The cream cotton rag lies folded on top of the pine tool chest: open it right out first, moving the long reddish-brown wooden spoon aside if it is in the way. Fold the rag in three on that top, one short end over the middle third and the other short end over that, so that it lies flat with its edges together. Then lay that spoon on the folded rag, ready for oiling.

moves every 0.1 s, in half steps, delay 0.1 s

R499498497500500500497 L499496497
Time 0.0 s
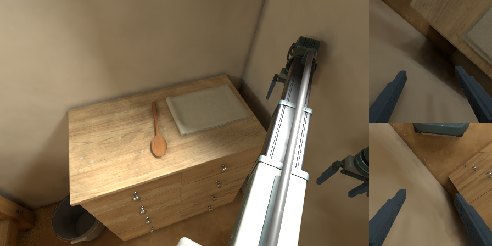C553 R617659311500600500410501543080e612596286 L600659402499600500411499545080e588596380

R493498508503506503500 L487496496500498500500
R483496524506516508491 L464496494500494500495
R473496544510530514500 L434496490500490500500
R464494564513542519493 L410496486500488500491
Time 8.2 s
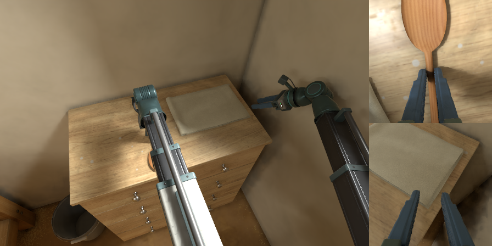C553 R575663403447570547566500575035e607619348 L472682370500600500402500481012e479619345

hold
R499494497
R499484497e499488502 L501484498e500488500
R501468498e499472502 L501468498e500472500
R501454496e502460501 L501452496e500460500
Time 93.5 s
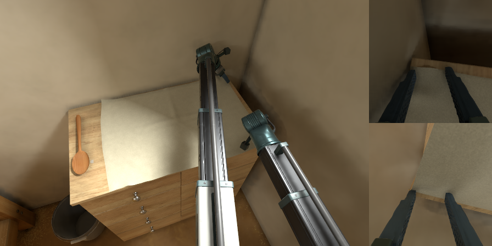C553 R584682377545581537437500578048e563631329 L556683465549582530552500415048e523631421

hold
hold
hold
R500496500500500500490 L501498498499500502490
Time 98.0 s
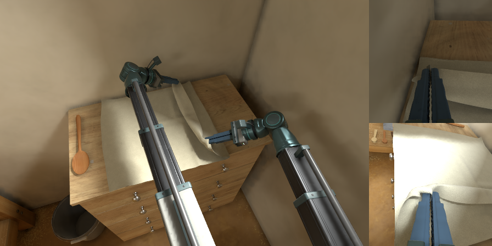C553 R519667357418557507497483599002e574631327 L493667440570557543551500414002e457631389

R425544472480512472500 L421544471485500526500
R434536476487510477500 L433536473486500523500
R449526481492506480500 L444526477490500518500
R465516486496502486500 L463516485494500513500
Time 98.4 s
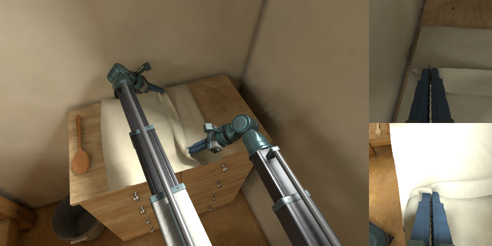C553 R502677352430572503503498600002e555631325 L476677434560572536551500414002e448631388

R480508491 L480508491496500507500
R492500493501500496500 L491500495
R499498496 L497498495499500502500
R501496496500500500500
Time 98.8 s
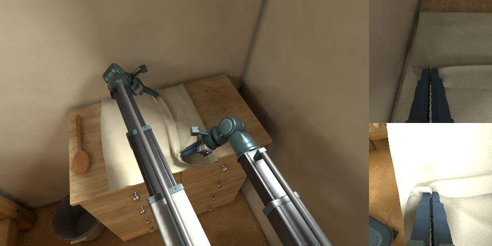C553 R497679350436576503504500600002e547631324 L471679432556576533551500414002e445631388

R501496498
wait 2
R501496496500500500538 L501494498500500500538
hold
R501496498
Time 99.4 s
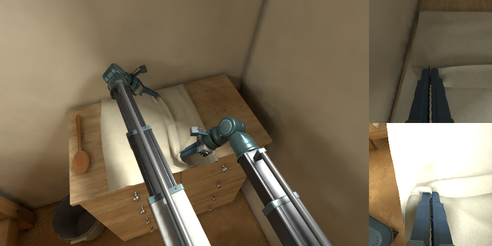C553 R497679350436577503504500600002e547631324 L471680432555577533551500414002e445631387

hold
hold
hold
hold
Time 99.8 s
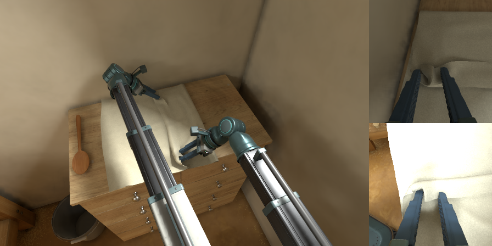C553 R497679350436576503504500600032e547631324 L471680432555577533551500414039e445631388

hold
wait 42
R503494497501502503500 L499492497501498498500
R508482496501506511500 L494480494505494491500
R518468496502510520500 L486466487511486485500
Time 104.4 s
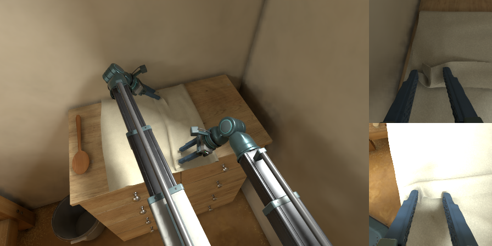C553 R497679350435576503504500600040e548631324 L470679432555576533552500414040e445631387

R537456498504518527500 L472454478517472480500
R554450502505526529500 L463446473518462477500
R566452510504530525500 L458450469517454480500
R570460517504530520500 L458460469515452486500
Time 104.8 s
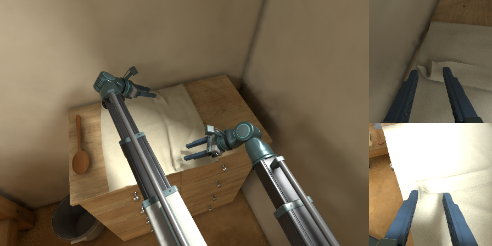C553 R504672350424564513517500599040e560631317 L465672428557564551566500425040e440631374

R561474521504526512500 L465472471511460491500
R547484516504518508500 L474482478506472496500
R527490509 L485490489503486499500
hold
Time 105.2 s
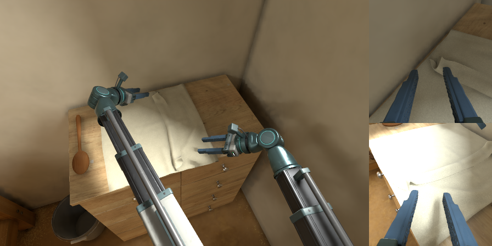C553 R517666354422556529534500594040e572631311 L457666423544556570585500447040e442631357

R501498498500502500500
L501496496500500500500
hold
hold
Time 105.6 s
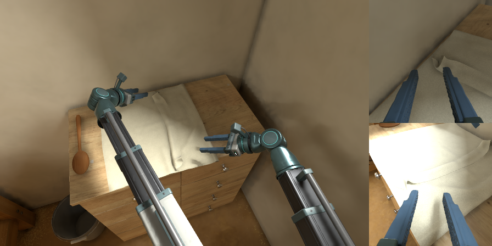C553 R518666354422555530536500593040e572631310 L457666423543555571586500449040e442631356

R501498498503498499503
R496500501513494494500 L495496496500502500500
R493502502525488487496 L485496493500506500500
R486506504539482477500 L473496491502510501500
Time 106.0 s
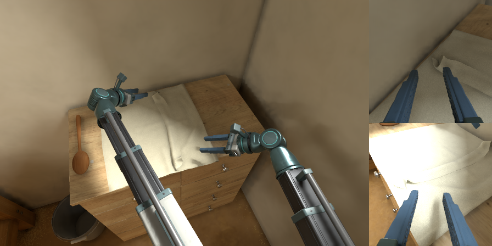C553 R517666355423556530534496594040e572631310 L456666422543555571586500448040e441631356

R484508505550476471490 L468496489501512503505
R481508506556472466500 L464498488499512502500
R481508506555472464497 L464498488499514502500
R480508508553472461500 L464498488499514502500
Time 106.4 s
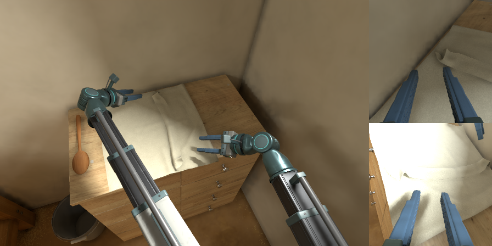C553 R514668356428559537514460590033e566631308 L450667421548556568581501442040e433631357

R482508509551472460500 L467498487499514502505
R483506507550470460500 L467498487499514502500
R481506506548470457495 L464498488499514502500
R483508507547470455500 L464498488497514501500
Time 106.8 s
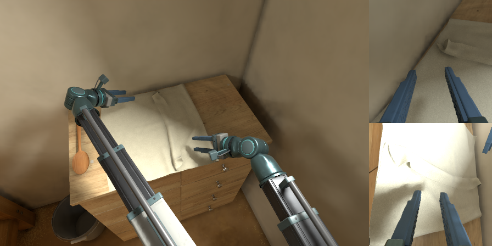C553 R510670358437562546480430568030e558631305 L442667418554556562575501434046e422631358

R483506507543470453500 L464498488497514501500
R481506506541468453500 L466498488497514501503
R480506508539468452495 L466500488499514502500
R480506508538468450500 L464500488499514502497
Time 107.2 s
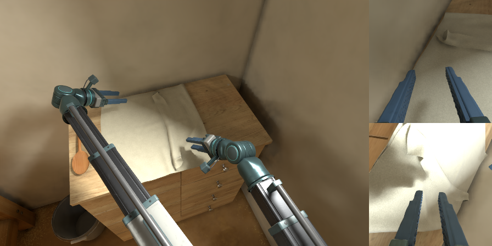C553 R506672360447565554443425534025e550631303 L434668416560557556567501426049e412631361

R483506507534468448500 L464500488499514502500
R483506507533468448500 L466500488497514501500
R483504507531468445495 L466502488497514503500
R480504508529466444500 L464502488497514503500
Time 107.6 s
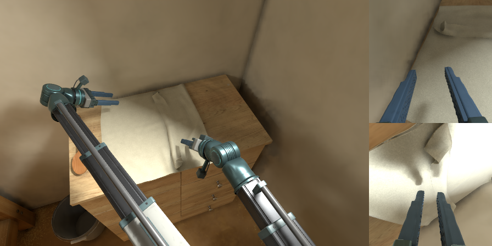C553 R501674362458568560415448500020e540631302 L427669414565559549560501420046e402631364

R483504507525468445500 L467500487497512503500
R485504506517474455500 L474500489499510502500
R490502503512480466500 L481498494499508502505
R496498501506490483500 L491496497
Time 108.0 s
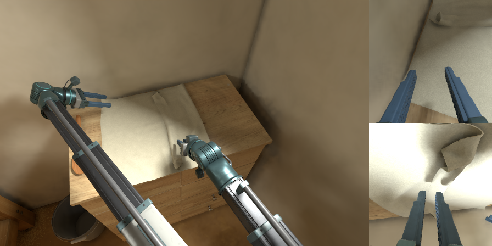C553 R497676364471571565405486472015e530631302 L419670412568561542552500415046e394631366

R501496498502496494503 L497496497500502500500
hold
L501494498500500500497
hold
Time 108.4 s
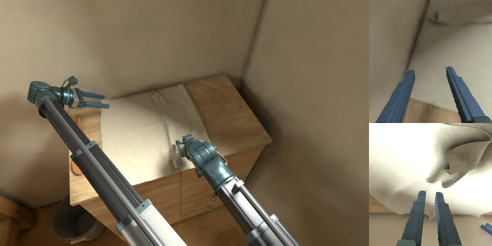C553 R497676364473571565406494467015e528631302 L418670412568561540550500414051e392631367

R501496498500502500496
L503494499500500500507
R501496498500500500500
hold
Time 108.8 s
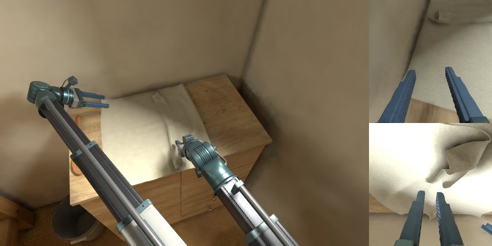C553 R497676364473571565406495468015e528631302 L418670412568561540550500414048e392631367

hold
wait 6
R499506502494500498500
R499514504489500496500
R498518506487498496500
